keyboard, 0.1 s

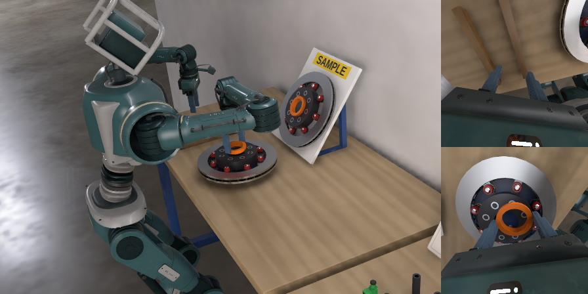R -61 856 1678, 0 100 -1, -59 -1 -80, 73. L -205 820 1964, 1 100 0, -15 0 -99, 52. Base. Camera 968, -6 45 89, 99 13 0

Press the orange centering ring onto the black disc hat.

R> a1 f4 w8 x10
